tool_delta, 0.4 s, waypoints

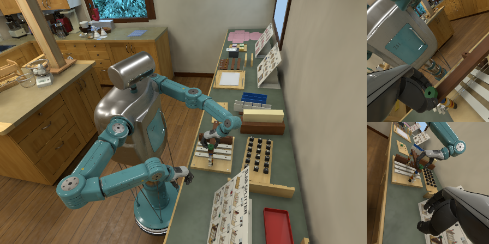R -84 819 562, 0 100 0, 87 0 50, 33, tips 15 23 124, 22 70 125, 4 71 125. L 74 851 815, -1 100 0, 95 1 -30, 27, tips 16 -26 124, 20 -68 125, 4 -68 125. Base. Camera 1893, -6 63 77, 100 9 0

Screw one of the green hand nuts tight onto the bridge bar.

R500500500500500500499t500500500i500499501m500500500 L501501501499501500501t500501500i500499500m500499500
